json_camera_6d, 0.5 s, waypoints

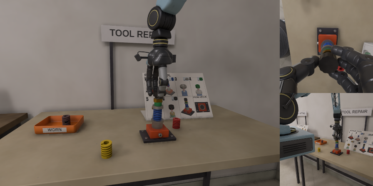R 78 -5 601, -2 98 18, -16 -18 97, 37, tips 0 -27 176, 30 18 176, 0 34 178, -30 17 176. Camera 1124, 1 -98 -18
{"arm": {"position": [0.078, -0.005, 0.601], "rotation": [-0.987, 0.014, -0.160, -0.160, -0.179, 0.971], "gripper": 0.037, "thumb": [0.000, -0.027, 0.176], "index": [0.030, 0.018, 0.176], "middle": [0.000, 0.034, 0.178], "ring": [-0.030, 0.017, 0.176]}}

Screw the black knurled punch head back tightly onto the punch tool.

{"arm": {"position": [0.071, -0.005, 0.604], "rotation": [-0.654, -0.148, 0.742, 0.756, -0.106, 0.646], "gripper": 0.022, "thumb": [0.000, -0.014, 0.173], "index": [0.030, 0.018, 0.176], "middle": [0.000, 0.016, 0.174], "ring": [-0.030, 0.017, 0.176]}}
